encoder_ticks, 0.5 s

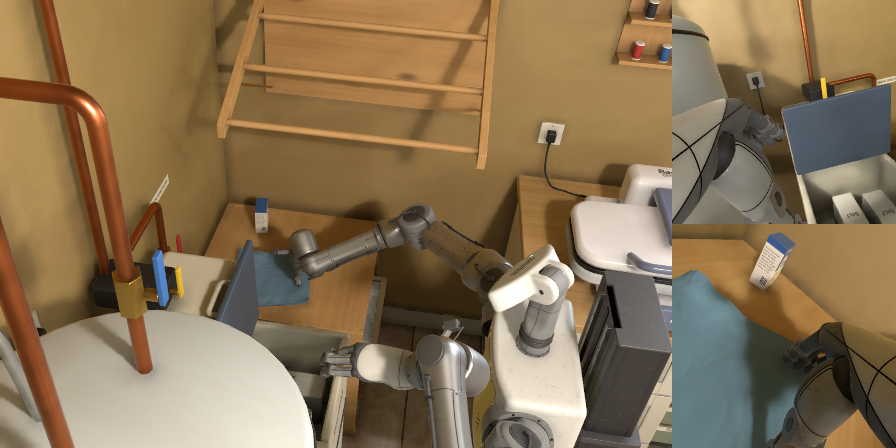R joints 48 66 -70 74 45 -73 113, 667 -637 30, 3 -1 -100, 18 -98 1, 104, tips 9 -10 133, 25 112 135, 6 113 135, -12 113 131. L joints 110 96 -48 135 -83 76 -92, 388 166 555, 34 -40 -85, -94 -12 -32, 104, tips 9 10 133, 25 -112 135, 6 -113 135, -11 -113 131. Torso joints 449. Camera 329 1039 1595, 10 -77 -63, -99 -16 4
2599,2803,1253,2890,2564,1216,3328,104,9,-10,133,25,112,135,6,113,135,-12,113,131,3302,3142,1507,3582,1105,2917,1001,104,9,10,133,25,-112,135,6,-113,135,-11,-113,131,449

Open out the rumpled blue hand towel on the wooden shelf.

2588,2791,1251,2878,2552,1228,3337,103,8,-10,133,25,112,136,6,113,135,-12,113,131,3302,3142,1506,3581,1104,2916,1001,104,9,10,133,25,-112,135,6,-113,135,-11,-113,131,449
